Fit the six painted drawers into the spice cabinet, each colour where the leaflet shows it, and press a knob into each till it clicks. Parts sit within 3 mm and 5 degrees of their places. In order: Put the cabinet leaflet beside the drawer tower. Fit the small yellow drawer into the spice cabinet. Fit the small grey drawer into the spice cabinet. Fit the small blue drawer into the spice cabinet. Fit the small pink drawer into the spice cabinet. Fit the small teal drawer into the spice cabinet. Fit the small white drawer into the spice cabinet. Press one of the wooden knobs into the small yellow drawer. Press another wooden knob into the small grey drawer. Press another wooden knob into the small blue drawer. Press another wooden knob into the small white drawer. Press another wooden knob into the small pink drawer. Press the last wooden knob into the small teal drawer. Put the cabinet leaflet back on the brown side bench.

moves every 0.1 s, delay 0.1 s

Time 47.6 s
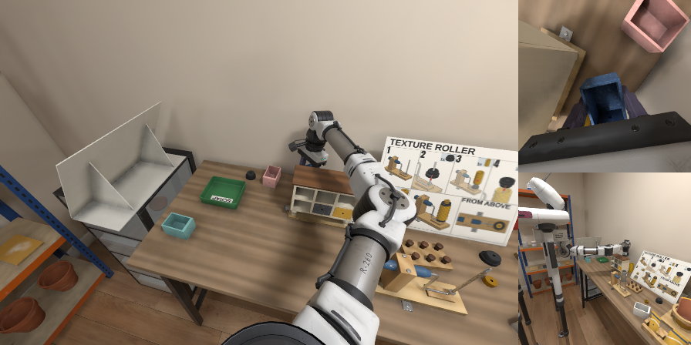C540 R547632403494600497454500589056e562581316

R512437490e504469494
R510438487e504469492
R507439481e507470488
R504440474500501500500e511465481
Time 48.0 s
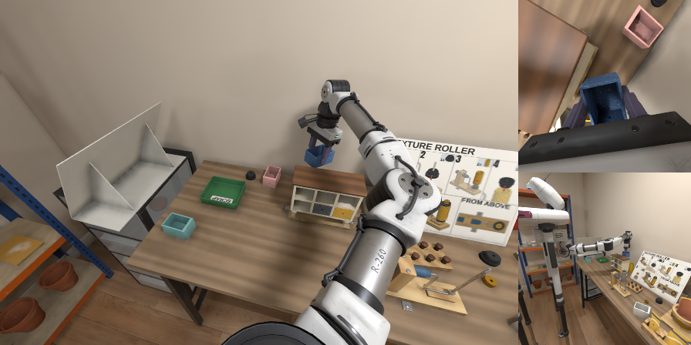C540 R552603398494600497454500589056e565565311

R499446465500507500500e517464472
R494455457499513500500e521470465
R487473449499518501500e527483459
R482493443499521501500e530494454
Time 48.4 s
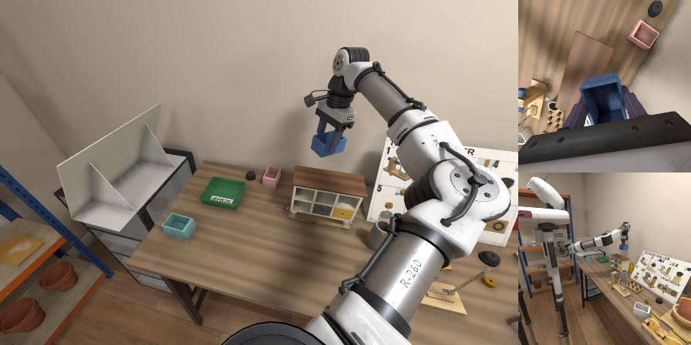C540 R551586384494600498465500594056e571555302

R478512443499522501500e529503453
R475525445499522501500e525508457
R475534449499520501500e521512461
R477540453499519501500
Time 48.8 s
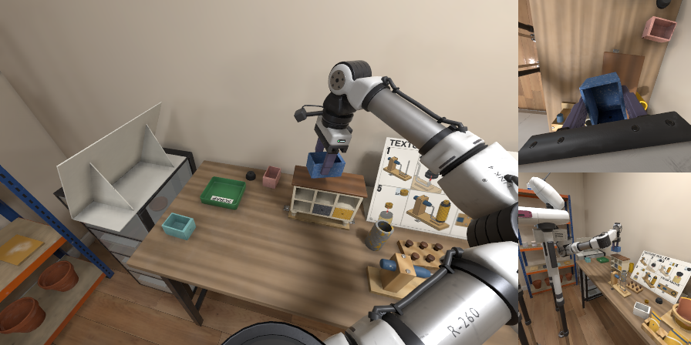C540 R542591361494600500495500600056e582555283

R478546458499517501500
R478551463500515501500
R480555468500512501500e510521480
R483557472500510501500e508521484
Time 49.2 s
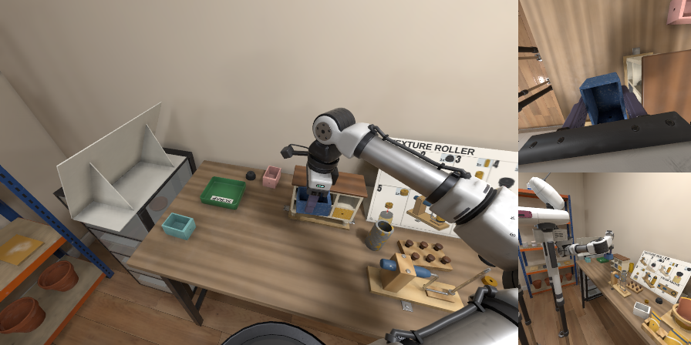C540 R533611344493600501518500598056e589562271

R486557476e506523489
R489556481e505526492
R493549488e503530496
R497539495e502530499
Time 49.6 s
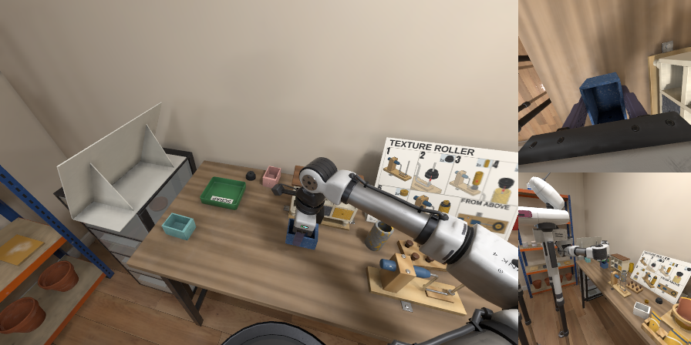C540 R528636335493600502524500597056e592574266

R499528498
R500520500
R500516499
R500510500
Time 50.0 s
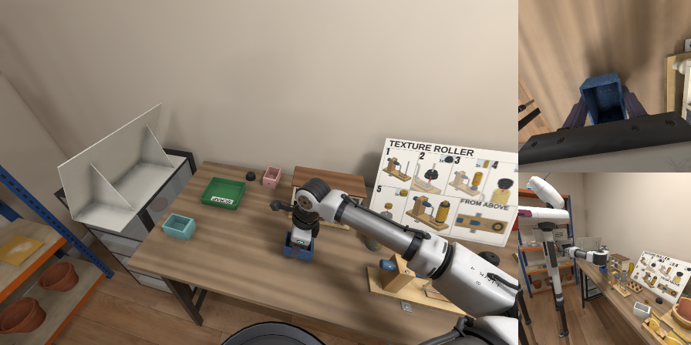C540 R528646334493600502524500597056e592581266

R500507499
R499504499
hold
R500500500
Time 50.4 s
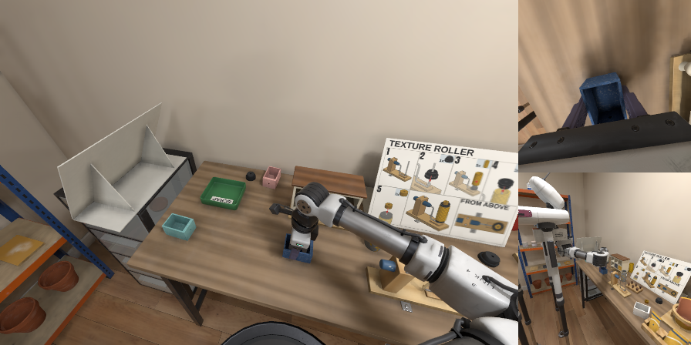C540 R527649334493600502525500597056e592583265

hold
hold
R500500500500500500519
hold
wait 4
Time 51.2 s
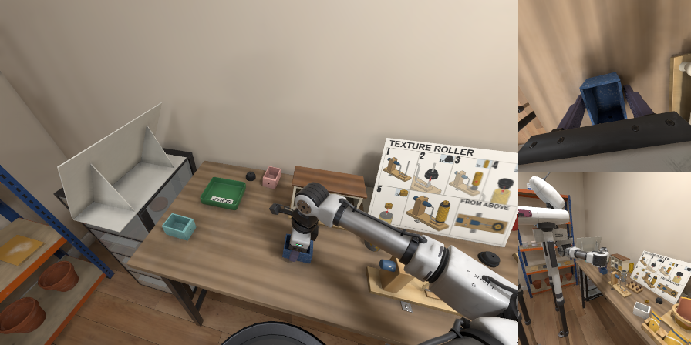C540 R527649334493600502524500597075e592583265

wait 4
R500496500
R500490500
R501481499
R502474499500498500500
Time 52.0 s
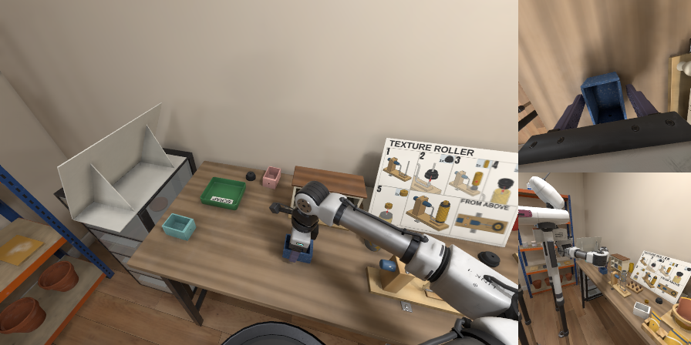C540 R527647334493600502524500597075e592583265

R503474499501484501500
R504479499503468501503
R506485499504458501500
R508489498505454501500
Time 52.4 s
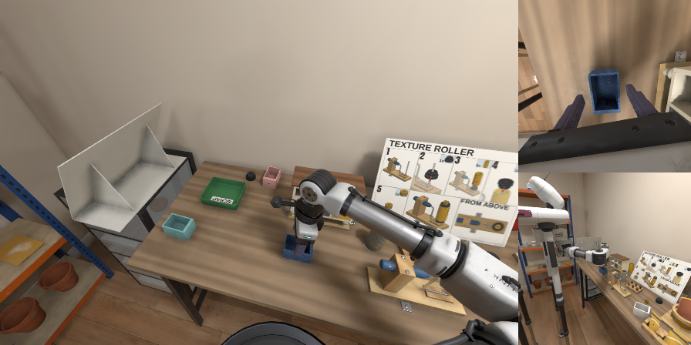C540 R529636333491600502495497600075e592579262

R509492498506453502500e502501486
R509493498506453502500e503501486
R509493498506453501500e502505488
R509494497507453501500e501509488
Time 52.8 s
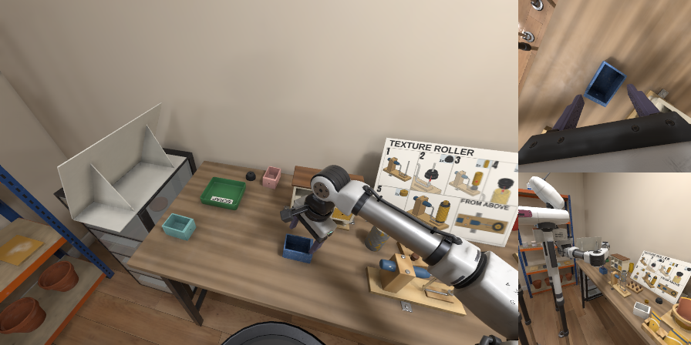C540 R532633333488599503441490580078e593580258

R509495498508453501500e501509487
R509496498508453501500
R509497498508453500500
R509498497509453500500
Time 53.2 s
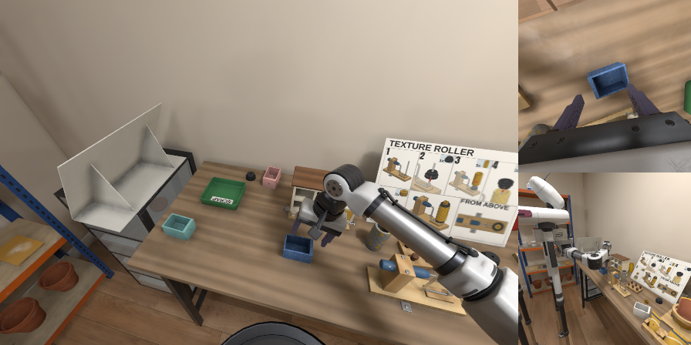C540 R536631331483598504403483516078e593586252

R509498497509453500500
R508499497510454500500e499510491
R508499498510454500500e500509491
R507500499511454500500e499511493
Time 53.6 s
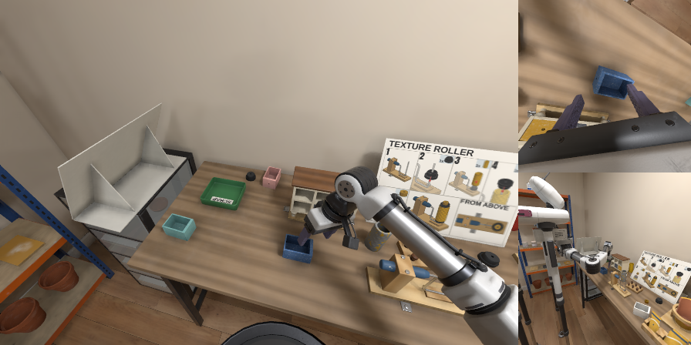C540 R539630330480598505411484458078e593589249

R506503499511455500500e498513494
R504505499511457500500e498513494
R501509500509466500500
R499512501506476500500
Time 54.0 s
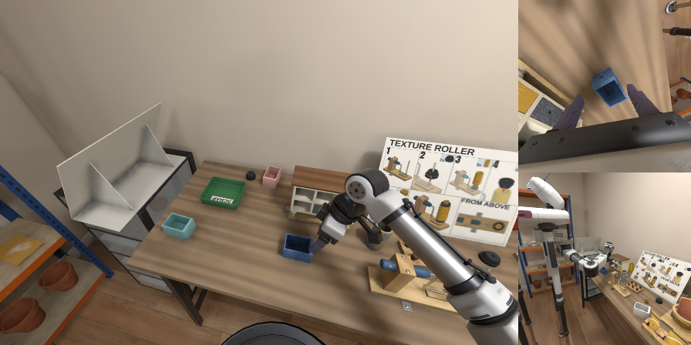C540 R542631330475597507460496408078e592595246

R499512501503487500500
R499509500
hold
hold
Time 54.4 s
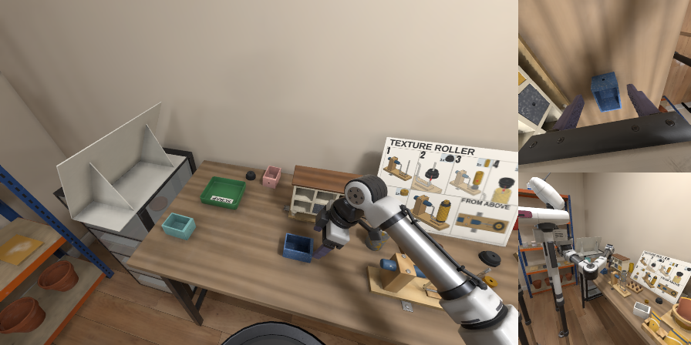C540 R542635330474596506476500403078e592598246

hold
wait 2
R498505501501500501500
R496510501501500503500
R494519501501500505500
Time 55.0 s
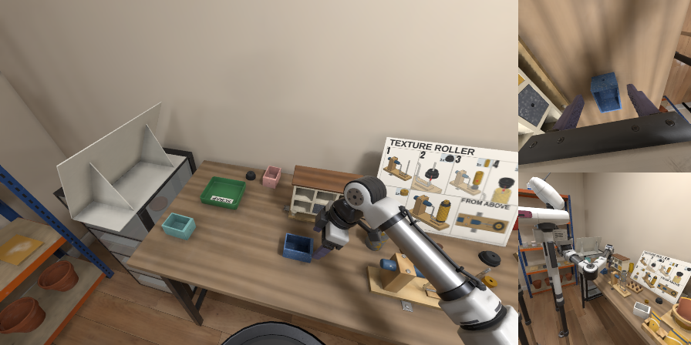C540 R541636330474596507475500403078e592599245

R492526502502500506500
R490530502e494520495
R490527502501500502500e496513499
R493519502e497508501
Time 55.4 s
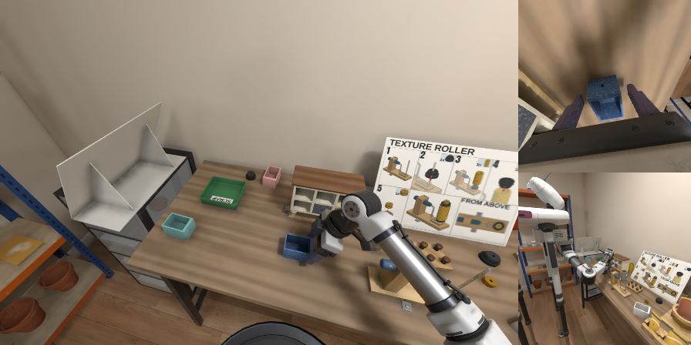C540 R538645331467594509475500403078e589607243

R496512501
R498505501
hold
hold
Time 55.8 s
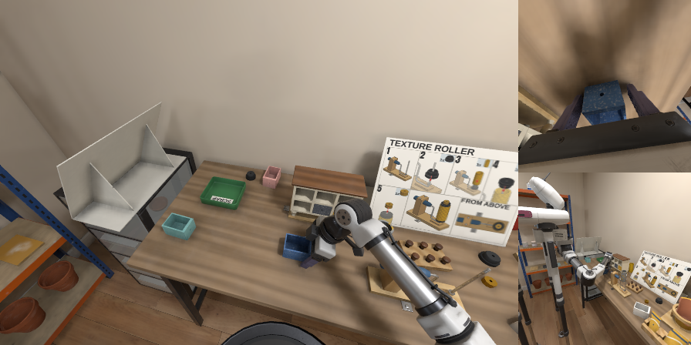C540 R536651331467594509475500403078e589610243

R500500500500500500460
R500500500500500500460
R500500500500500500460
hold
R500500500500500500460
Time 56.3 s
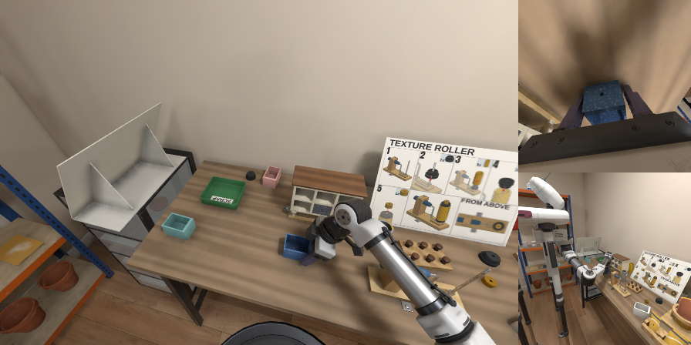C540 R536651331467594509475500403056e589610243

R500500500500500500490
R500499500500500500490
R499491500500500500490
R499482500
R500474500
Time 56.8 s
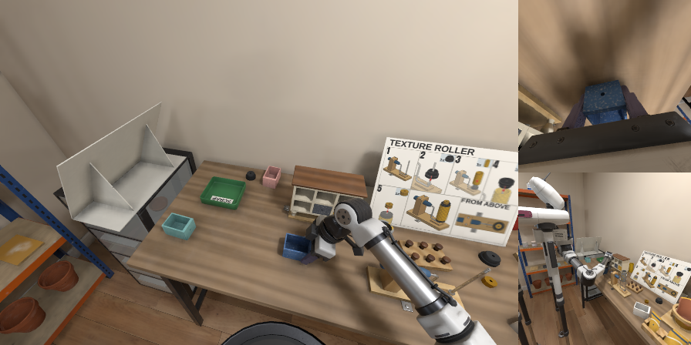C540 R536650331467594509475500403056e589609244

R501472501
R500480501
hold
R500499500
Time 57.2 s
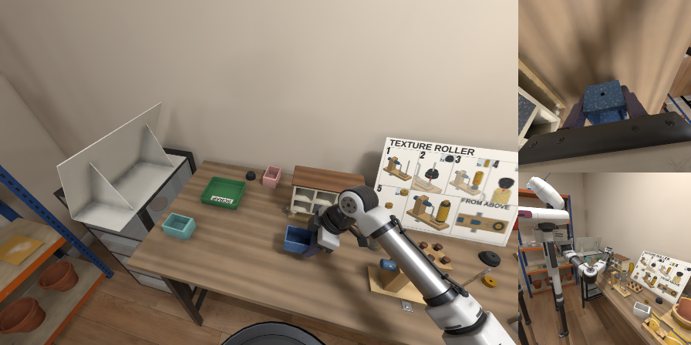C540 R536640332467594509475500403056e590605246

hold
hold
hold
R499500502499504499500
R498500504498511498500
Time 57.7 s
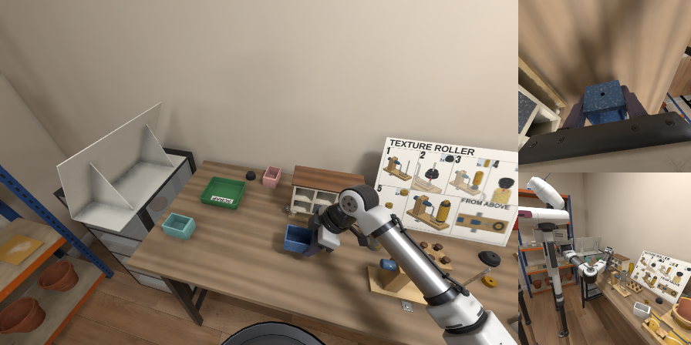C540 R536640332467594509475500403056e590605246

R496499506497521497500e502492505
R495498507497530496500e503490507
R494498507497537495500e503490509
R494498507498541496500
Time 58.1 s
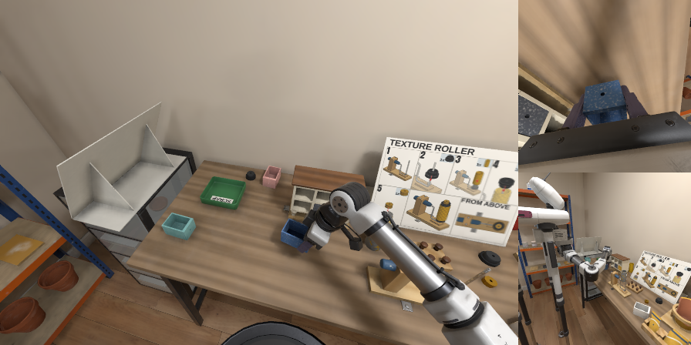C540 R534639334476596514444498417056e591601248

R494498507499543497500
R495498507501543498500
R497498508503543499500
R497498510504542500500
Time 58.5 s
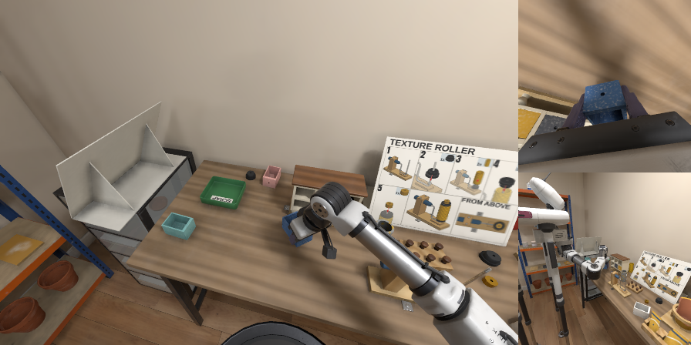C540 R532638337492597524407501464056e591600253

R499499512506541501500
R500499514507537501500e496505518
R501499514505526501500
R502499512503513501500
